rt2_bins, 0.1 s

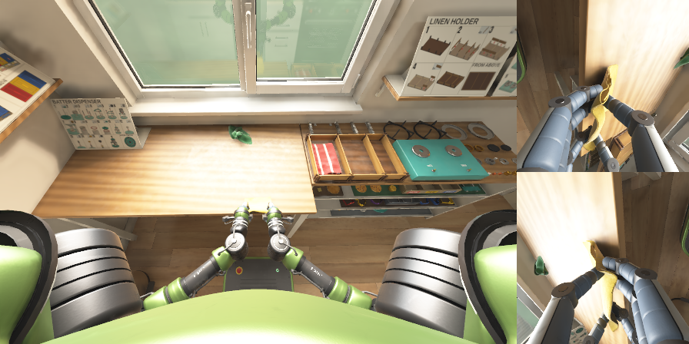R 382 -50 849, 58 12 -81, -82 7 -57, 0, tips 0 -4 146, 12 8 147, -12 8 148. L 382 50 853, 57 -13 -81, 82 7 57, 0, tips 0 3 146, 12 -9 147, -12 -10 148. Base. Head 0 58. Camera 99 0 1645, 53 0 -85, 0 -100 0

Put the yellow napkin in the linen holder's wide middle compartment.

0 137 128 140 128 128 128 255 128 128 128 128 128 128 128 128 128 137 128 139 128 128 128 255 128 128 128 128 128 128 128 128 128 128 128 128 128 128
